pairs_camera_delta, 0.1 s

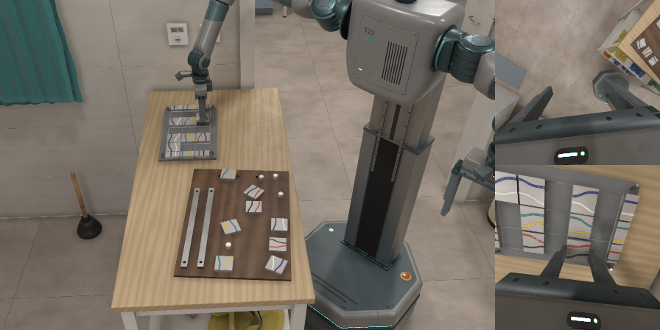R -186 -210 2111, 0 76 65, -5 -65 76, 54. L 484 126 1059, 0 76 65, -73 -44 52, 128. Base. Camera 1262, 0 -76 -65

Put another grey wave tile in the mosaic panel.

R: position x=+0 y=+2 z=+2 rotation rx=-0.1 ry=-0.1 rz=-0.1 grip=-8 | L: position x=+0 y=+0 z=+0 rotation rx=+0.1 ry=+0.0 rz=+0.0 | base forward=+0 left=+0 turn_left=+0.0
